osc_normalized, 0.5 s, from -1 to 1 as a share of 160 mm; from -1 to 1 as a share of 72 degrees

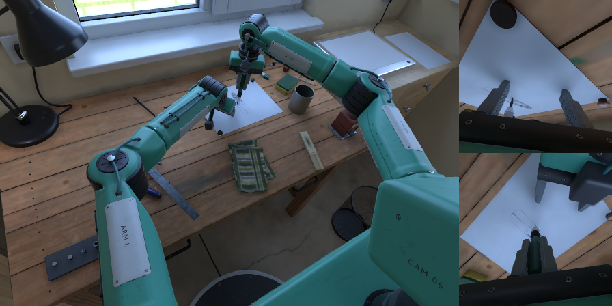R 746 -269 100, 0 0 -100, 51 86 0, 14. L 737 -193 18, 35 -44 -82, 79 62 0, 79. Base. Camera 158 205 699, 46 -39 -80, -48 -87 14

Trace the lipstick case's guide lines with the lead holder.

[-0.022, 0.004, 0.000, 0.000, 0.000, 0.000, 1.00, 0.000, 0.000, 0.000, 0.000, 0.000, 0.000, -0.45, 0.000, 0.000, 0.000]
